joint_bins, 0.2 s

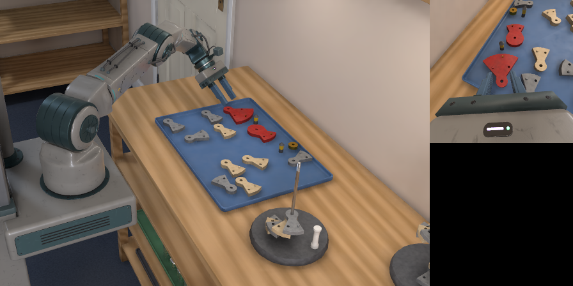R joints -36 79 16 41 -60 83 -57, 664 329 57, 34 -62 -71, -88 -48 0, 39. Torso joints 555. Base. Camera -186 -1152 1024, 40 73 -56, 89 -46 3

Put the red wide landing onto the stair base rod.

127 136 127 120 128 127 127 90 128 128 128 128
